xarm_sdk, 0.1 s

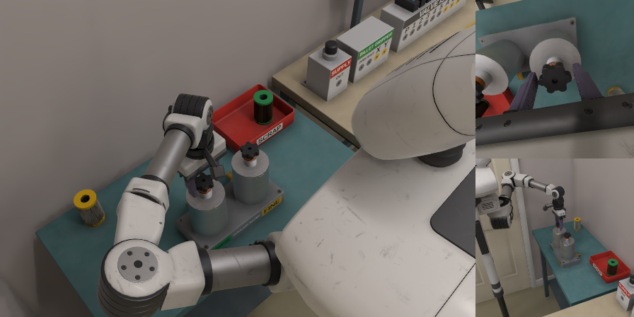R 601 16 201, 0 0 -100, 3 100 0, 54. Base. Camera 63 401 1091, 46 -42 -78, -71 -70 -4
arm.set_servo_cartesian([600.8, 16.1, 200.6, -179.9, -0.1, 178.2])
arm.set_gripper_position(419)
base.move(0.0, 0.0, 0.0)

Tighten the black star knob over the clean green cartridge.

arm.set_servo_cartesian([600.8, 16.1, 200.6, -179.9, -0.1, 207.2])
